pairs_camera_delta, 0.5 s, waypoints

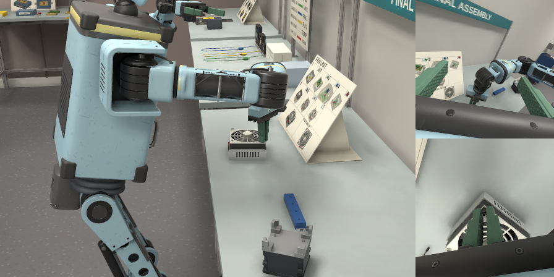R 187 -1 1742, 3 92 39, -65 31 -70, 8. L 11 -437 1804, 75 30 -59, -65 18 -74, 110. Base. Camera 756, -2 -92 -39

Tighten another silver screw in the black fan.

R: position x=+0 y=+0 z=+0 rotation rx=+0.7 ry=+24.7 rz=+10.9 grip=-8 | L: position x=+0 y=+0 z=+0 | base forward=+0 left=+0 turn_left=+0.0
